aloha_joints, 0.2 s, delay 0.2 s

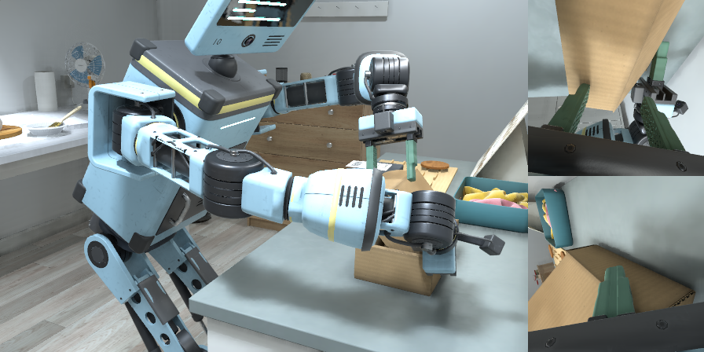R joints 114 29 -87 43 141 -73 -5, 694 -173 63, 6 82 -57, 17 -57 -80, 0. L joints 132 -1 -84 66 -82 68 -30, 582 -152 188, 20 -48 -85, 96 -6 26, 62. Torso joints 354. Base. Camera 780 -1100 447, -42 87 -27, 90 44 1
[2.300, -0.018, -1.473, 1.145, -1.436, 1.189, -0.517, 0.56, 1.983, 0.506, -1.511, 0.748, 2.454, -1.267, -0.093, 0.00, 0.354, 0.000, 0.000, 0.000]

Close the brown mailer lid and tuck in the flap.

[2.256, -0.003, -1.493, 1.190, -1.449, 1.164, -0.490, 0.56, 1.983, 0.505, -1.511, 0.746, 2.454, -1.267, -0.094, 0.03, 0.354, 0.000, 0.000, 0.000]
